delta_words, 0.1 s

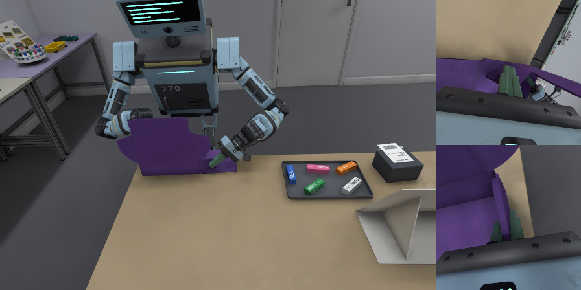R -365 760 907, -2 87 -48, -100 -2 1, 9. L -70 736 859, -79 56 -23, -54 -83 -16, 0. Base. Camera 782, -4 60 80, 100 6 0

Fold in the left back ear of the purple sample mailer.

R left 1 down 3 tipleft 1 close 9 L left 14 up 2 away 27 tipaway 0
